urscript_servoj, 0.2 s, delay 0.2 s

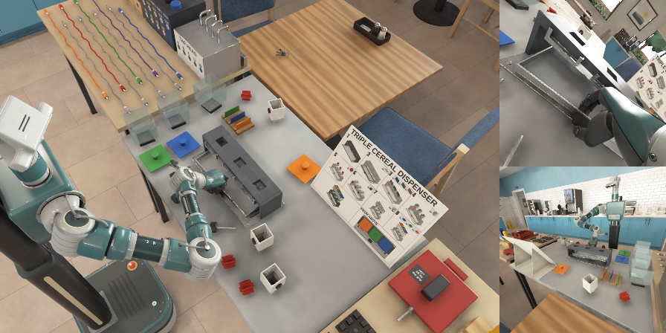R joints 62 40 -89 111 18 -73 80, 538 -65 30, 13 -6 -99, 99 5 12, 25, tips 15 27 124, 23 67 125, 6 67 125, -10 43 56, -22 42 51. Torso joints 646. Base. Camera 157 -797 1320, 34 47 -82, 80 -59 0
servoj([1.0754, 0.6993, -1.5606, 1.9431, 0.3220, -1.2782, 1.3878])
rq_move(190)
set_thumb([0.015, 0.027, 0.124])
set_index([0.023, 0.067, 0.125])
set_middle([0.006, 0.067, 0.125])
set_ring([-0.010, 0.043, 0.056])
set_little([-0.022, 0.042, 0.051])
set_torso([0.646])
set_base([0.000, 0.000, 0.0000])

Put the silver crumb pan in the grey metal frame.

servoj([1.1096, 0.6648, -1.5628, 1.9342, 0.3984, -1.3697, 1.4010])
rq_move(229)
set_thumb([0.018, 0.064, 0.108])
set_index([0.021, 0.049, 0.119])
set_middle([0.005, 0.046, 0.116])
set_little([-0.022, 0.042, 0.050])
set_base([0.000, 0.000, 0.0001])
